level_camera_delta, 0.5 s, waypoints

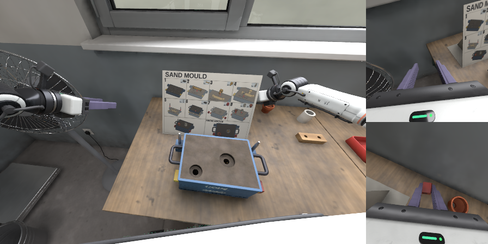R 382 458 557, -12 78 61, 98 0 20, 28. L -315 323 386, 25 64 72, 94 0 -33, 60. Base. Head -6 48. Camera 514, 0 75 66, 100 0 0

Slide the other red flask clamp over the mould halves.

R482429405504431501491 L500500500 B500500500
